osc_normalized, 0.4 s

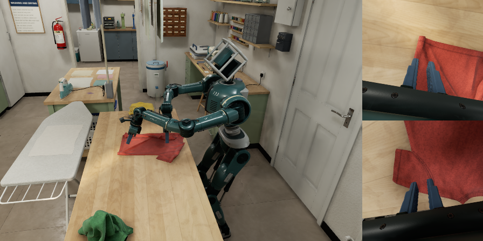R 436 128 974, 0 15 -99, -12 -98 -14, 19. L 673 102 976, 38 -3 -92, -11 -99 -2, 18. Base. Camera 615 1434 1790, -18 -87 -46, -98 19 2

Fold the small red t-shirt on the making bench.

[0.005, 0.054, -0.014, -0.011, 0.019, 0.003, 0.66, 0.015, -0.013, -0.015, 0.013, -0.004, -0.004, 0.68, 0.000, 0.000, 0.000]
